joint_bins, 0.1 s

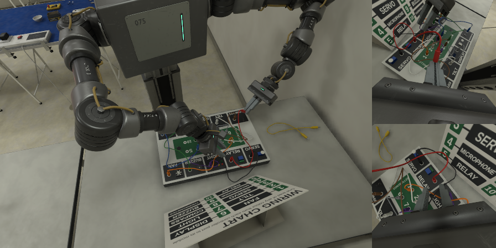R joints 87 3 -118 103 -32 -30 -58, 480 92 122, 31 49 -81, 83 -55 -2, 27. L joints 81 77 -116 128 -21 6 -127, 369 259 168, 18 -74 -65, -97 -24 0, 2. Torso joints 795. Base. Camera 774 -129 831, -55 15 -82, 36 93 -6

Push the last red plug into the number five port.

137 131 134 140 121 130 143 62 128 128 128 128 128 128 128 0 128 128 128 128
